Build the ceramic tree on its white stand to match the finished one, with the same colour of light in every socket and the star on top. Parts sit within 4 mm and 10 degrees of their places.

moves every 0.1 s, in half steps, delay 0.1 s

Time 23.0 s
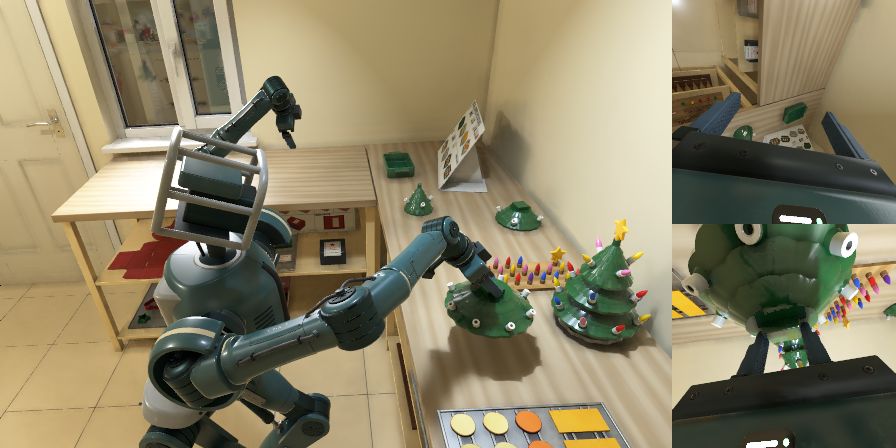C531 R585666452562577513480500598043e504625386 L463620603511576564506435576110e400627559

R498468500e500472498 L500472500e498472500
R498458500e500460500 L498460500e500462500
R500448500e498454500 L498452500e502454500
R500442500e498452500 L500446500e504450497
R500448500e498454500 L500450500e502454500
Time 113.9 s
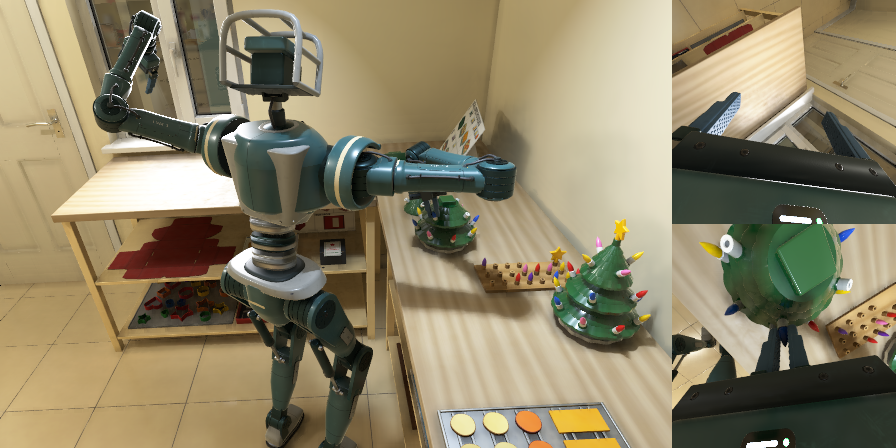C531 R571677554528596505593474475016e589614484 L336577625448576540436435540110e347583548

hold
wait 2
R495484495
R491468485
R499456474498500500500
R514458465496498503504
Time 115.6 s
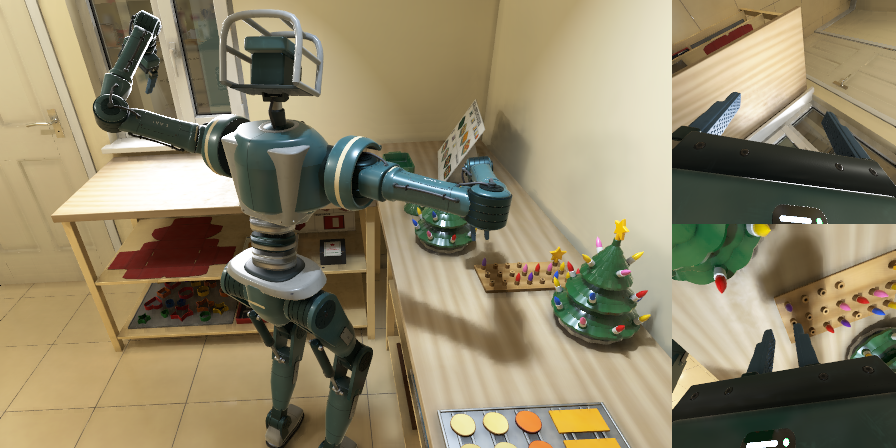C531 R601681522512599493599488493026e576615455 L336577625448576540436435540110e347583548

R573532440492490510500e498506502
R571530443490492510500e508502513
R560532451491492508500e511498518
R545534459493492505500e509500517
R526530475496496503500e508502513
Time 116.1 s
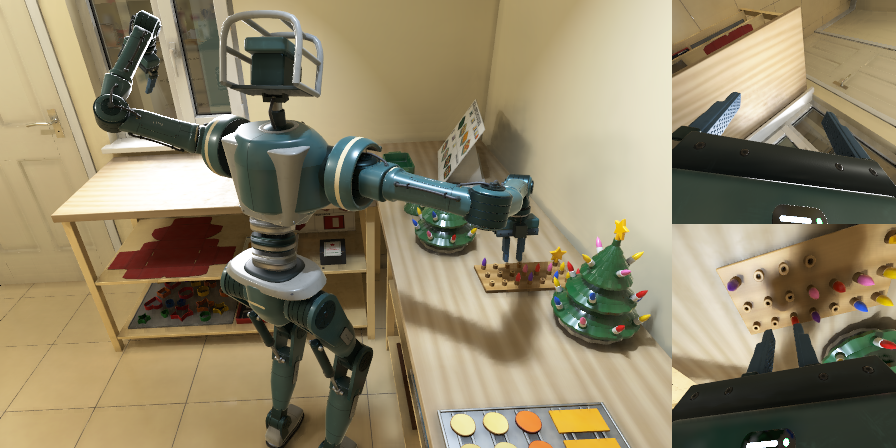C531 R620690507503599485600497501026e577616456 L336577625448576540436435540110e347583548

R510524490e506502509
R502512500500500500500e503502504
hold
R500500500
hold
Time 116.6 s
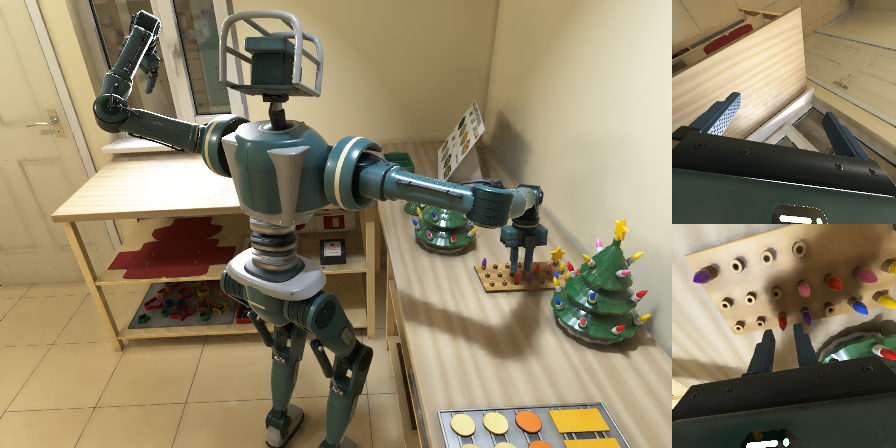C531 R623695504501599484600499503026e578616458 L336577625448576540436435540110e347584548

R500502500
R498514500
R498528498
R500530498
R500526500
R500518500
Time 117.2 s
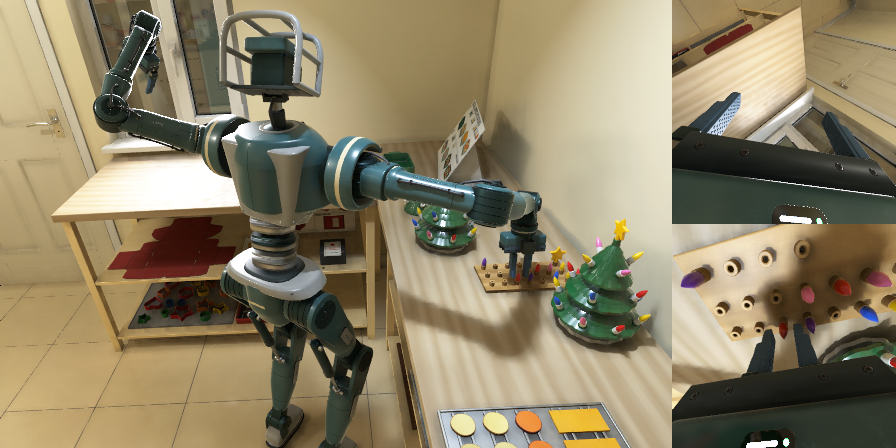C531 R623700503501599483600499503026e579616459 L336577625448576540436435540110e347583548

R500512500
R500506500
hold
hold
R500500500500500500483
hold
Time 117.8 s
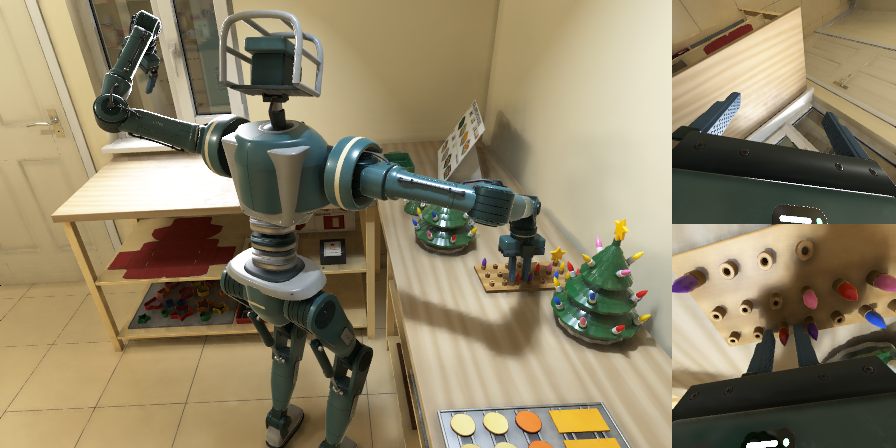C531 R623703503501599483600499503026e580617460 L336577625448576540436435540110e347583548

hold
hold
hold
hold
R500500500500500500497
R500500500500500500497
R500500500500500500497
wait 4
R500482500
R498462500
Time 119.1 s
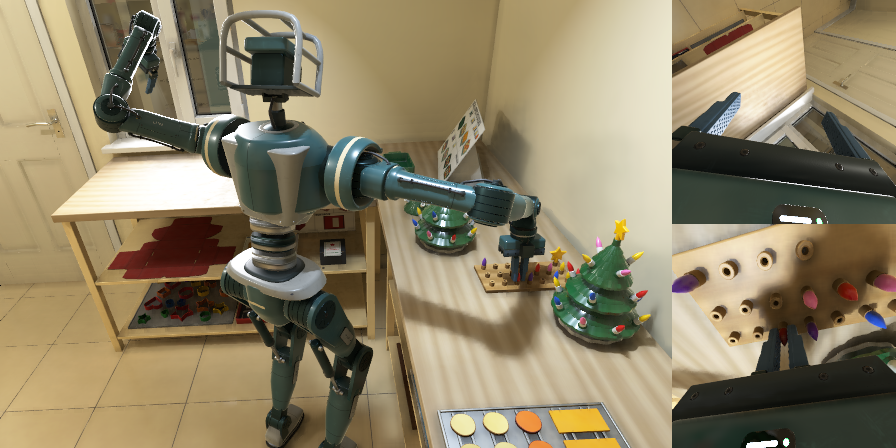C531 R623703503501599483600499503011e580617460 L336577625448576540436435540110e347583548

R494444509502496502500
R489434526507492505500
R479436553514484508500
R467448575519476513500
R465456586521472515500
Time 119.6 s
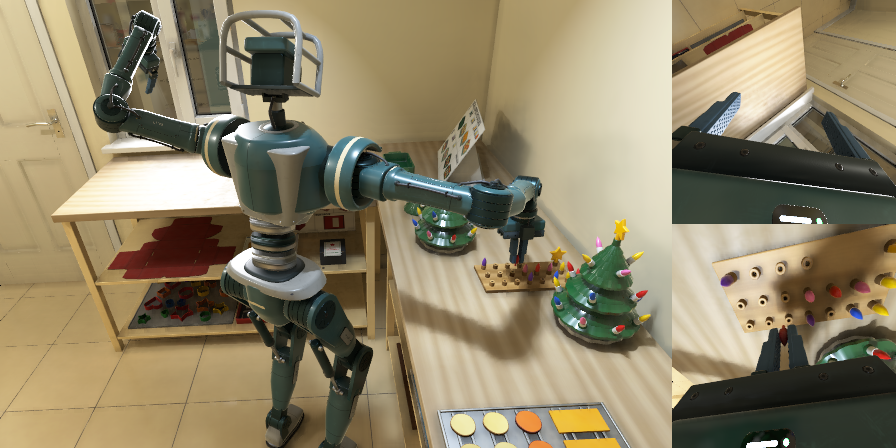C531 R620689509499599489600502510011e578616457 L336577625448576540436435540110e347583548

R467460587523472516500
R467460585523474516500
R468458583523474514500
R467456585523474514500
R467458585523474514500e519490537
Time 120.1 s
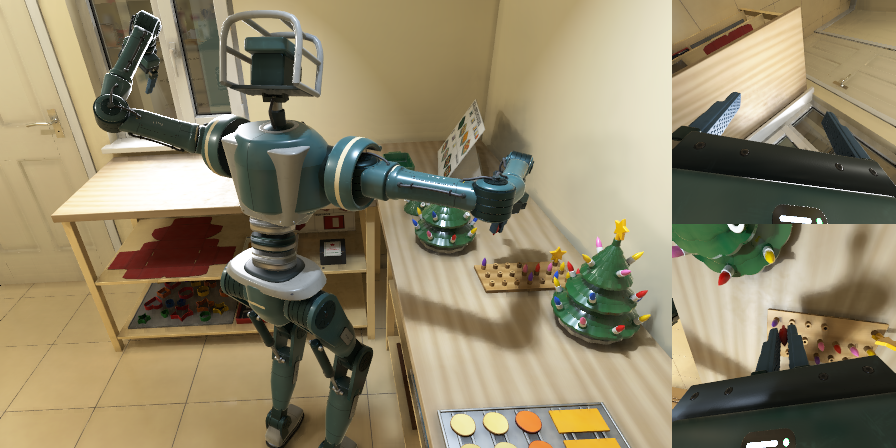C531 R611677532486599508593510536011e582615464 L336577625448576540436435540110e347583548

R466462581523474514500e517486540 Le500498498
R466470571519478513500
R474490549512486508500
R484508525507494503500
R494512509
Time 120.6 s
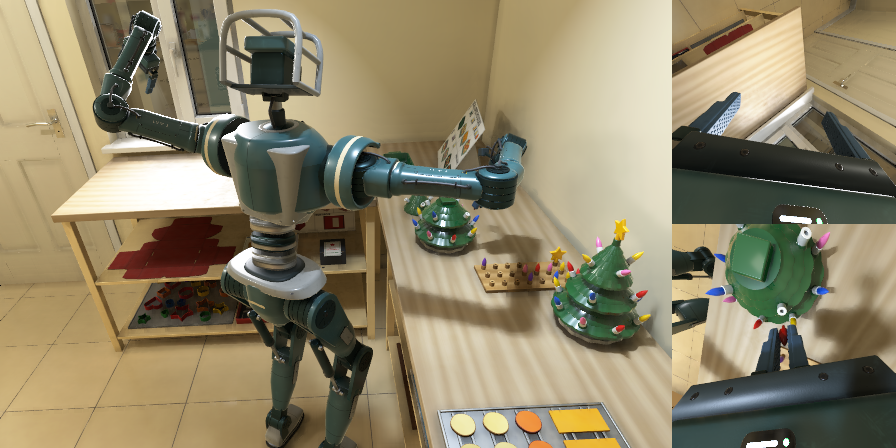C531 R602669552472594520582512556011e586613473 L336577625448576540436435540110e347583548

hold
hold
hold
hold
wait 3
R496510503
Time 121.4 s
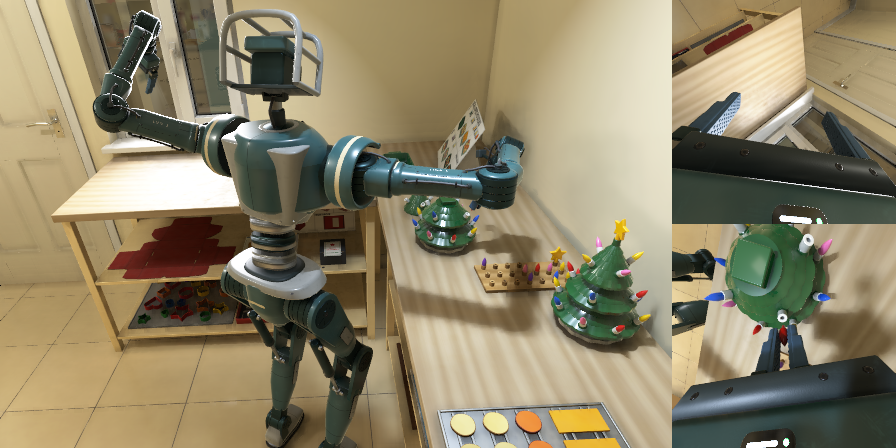C531 R601670553472594521582512557011e586613474 L336577625448576540436435540110e347583548

R493520507
R489522508
R491518508
R493516505
R495516505
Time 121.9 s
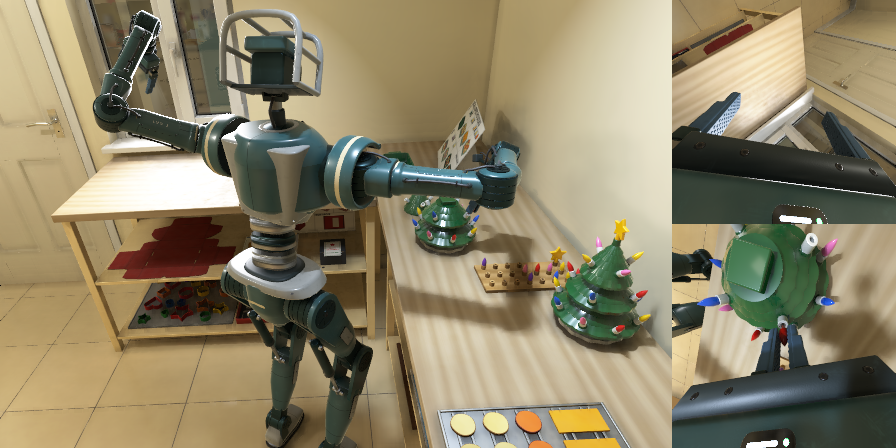C531 R600674554472594521582512557011e586614475 L336577625448576540436435540110e347583548

R494516503
R496512503
R498506502
hold
hold
R500502500500500500510
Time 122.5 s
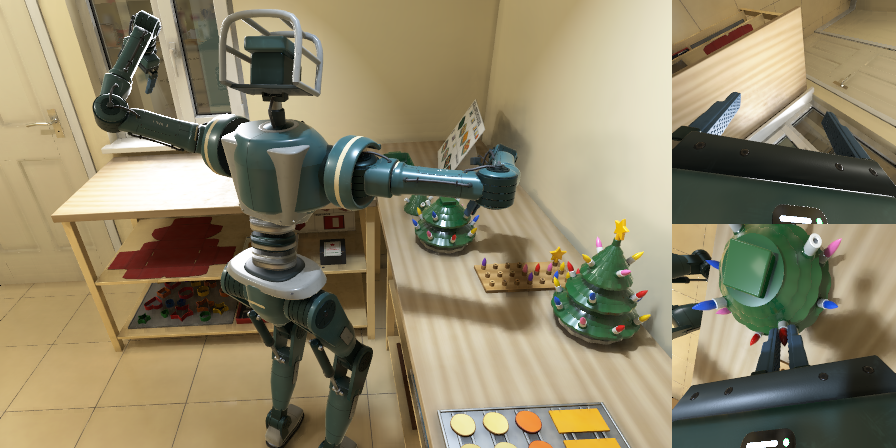C531 R598677555472594521582512557011e587614475 L336577625448576540436435540110e347583548

hold
hold
hold
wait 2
R505486495
R514470489
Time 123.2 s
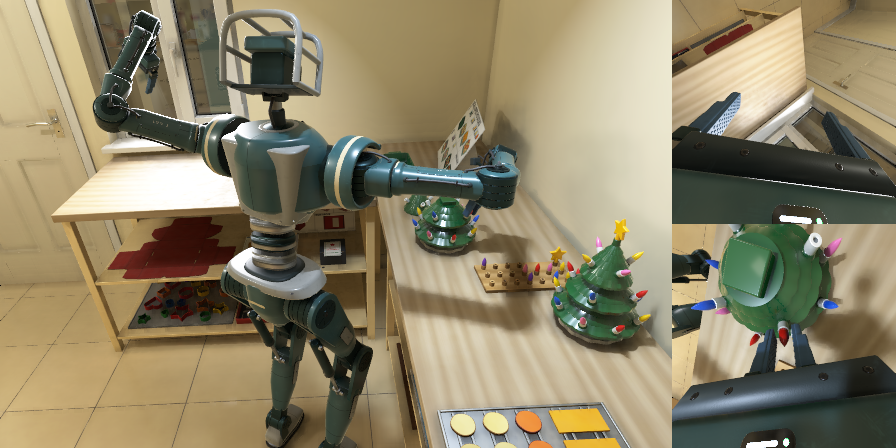C531 R598677555472594521582512557021e587614475 L336577625448576540436435540110e347583548

R526460477497500496500
R540464462495498493504
R555492445490494488500
R567520433484490480500
R574536424480488477500
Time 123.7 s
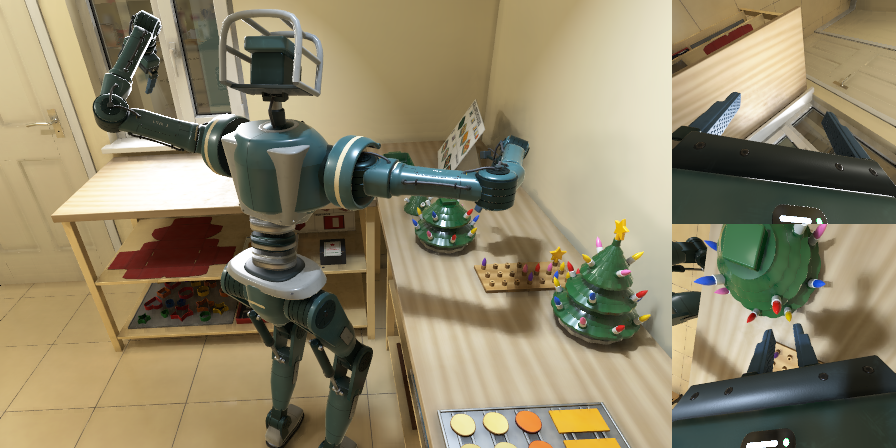C531 R607670547477596517581510558025e585614472 L336577625448576540436435540110e347583548

R576538423479488475500
R576538425479490475500
R576536427479490475500
R574538426479490475500
R574538424479488475500
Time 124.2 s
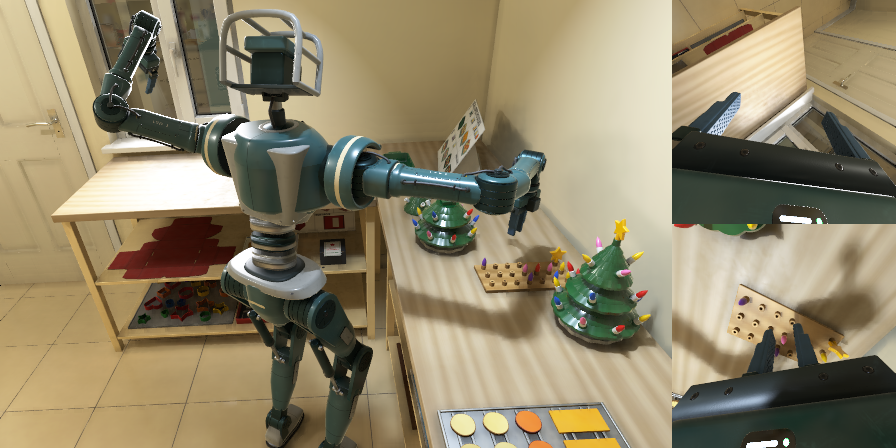C531 R627680527497600497576504565025e584615470 L336577625448576540436435540110e347583548

R571538422481488475500
R568536427481490475500
R560536436484492477500
R550534452487492482500
R532530472492494489500
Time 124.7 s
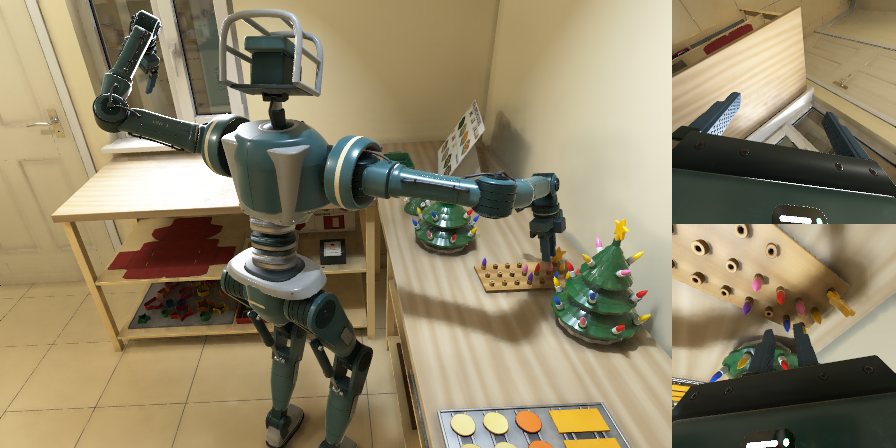C531 R646690507520596481570500572025e584616468 L336577625448576540436435540110e347583548

R512524490
R502514498
hold
hold
hold
hold
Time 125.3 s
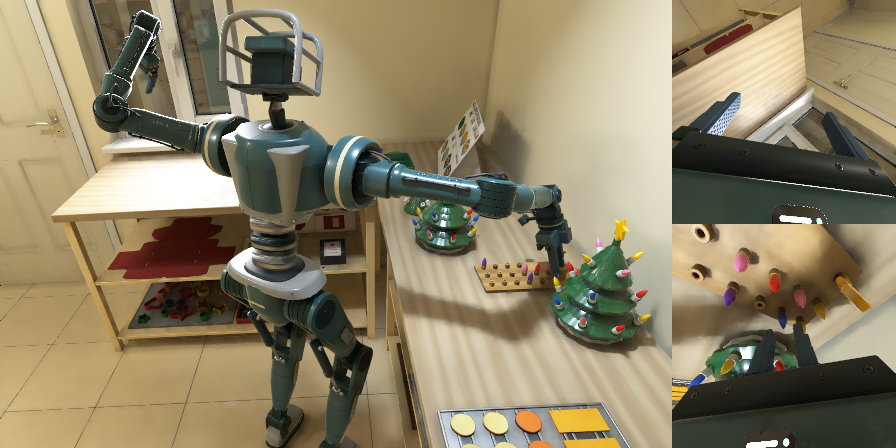C531 R650695504525594478568499573025e584617469 L336577625448576540436435540110e347583548

R500514500
R502526500498500500500
R502530500
R500526502
R500520498
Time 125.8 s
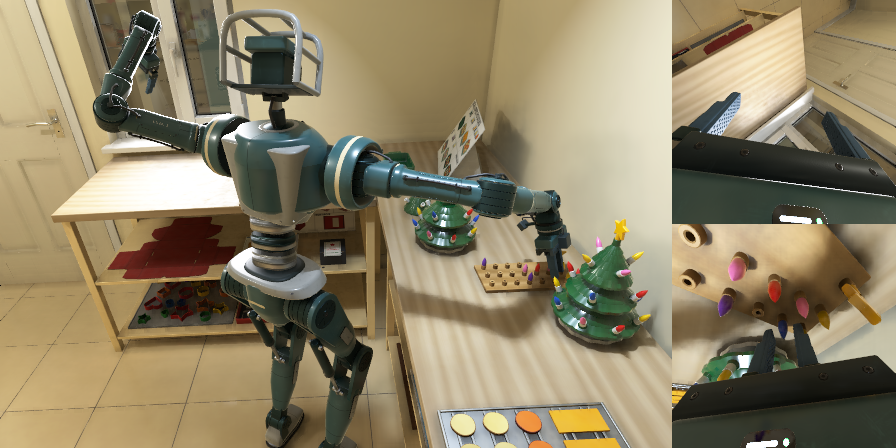C531 R650700504525594477568500573025e585618471 L336577625448576540436435540110e347583548

R500512500
hold
hold
R500500500500500500483
hold
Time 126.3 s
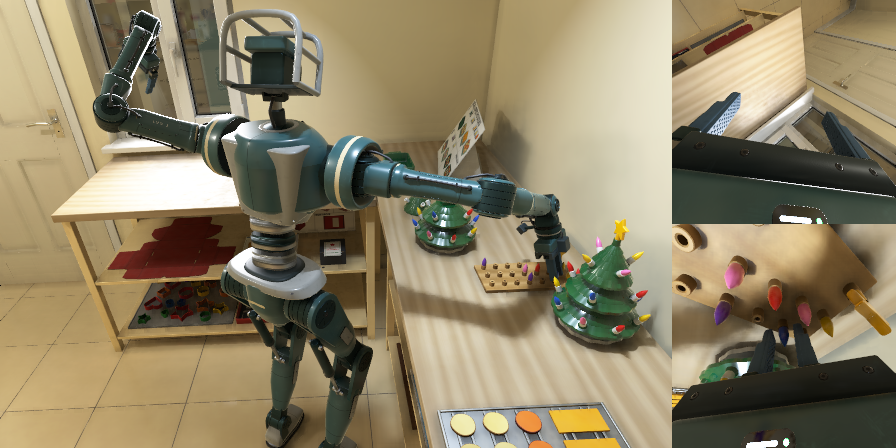C531 R650703504525594477568500573025e585619472 L336577625448576540436435540110e347583548

hold
hold
hold
hold
R500484500
R498464502
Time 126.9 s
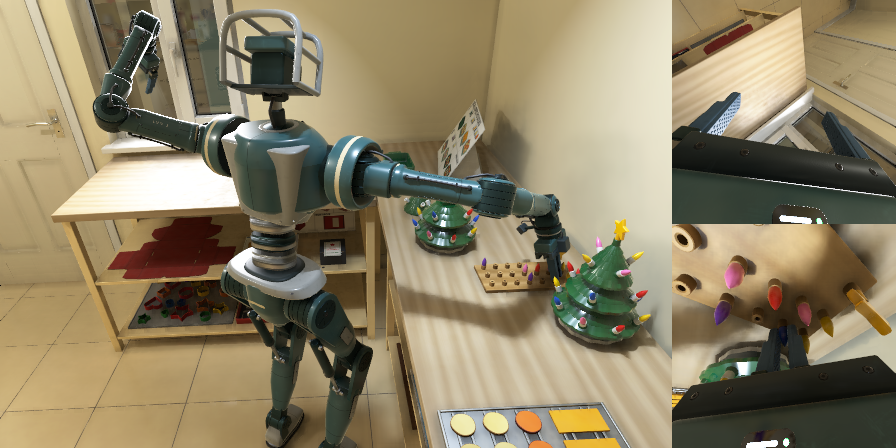C531 R650702503525594477568500573011e585619472 L336577625448576540436435540110e347583548

R492444512500498500500
R484434525499494504500
R469444554496484509500
R453460580492478514500
R446472593491476516500
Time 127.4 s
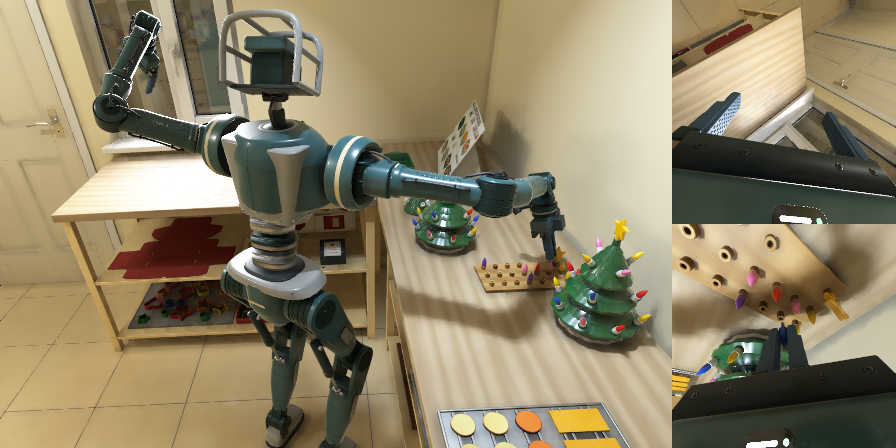C531 R645688512523595478562504579011e584617470 L336577625448576540436435540110e347583548

R446474595493474518500
R446474595493474518500
R444472595493474516500e518492564
R444472597493474516500e515490571
R444472597493474516500e512492575
